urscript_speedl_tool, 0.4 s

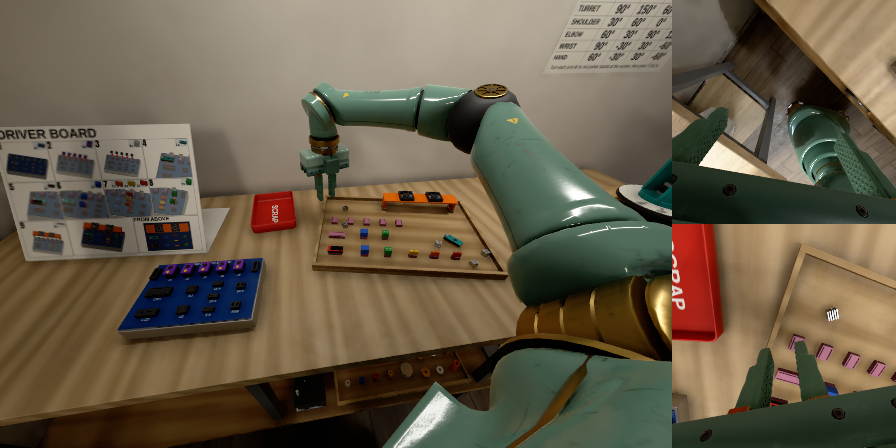R -27 322 511, 0 100 0, 88 0 48, 23. L -491 179 -37, 0 100 0, 79 0 61, 110. Base. Head -38 40. Camera 415, 0 64 77, 100 0 0

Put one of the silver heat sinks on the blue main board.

speedl(in_tool([0.016, 0.144, 0.099, -0.01, 0.00, -0.15]), a=5) # right
rq_move(202) # right
speedl(in_tool([0.000, 0.000, 0.000, 0.00, 0.00, 0.00]), a=5) # left
rq_move(0) # left
set_base([0.000, 0.000, 0.000])
set_head([0.00, 0.00])
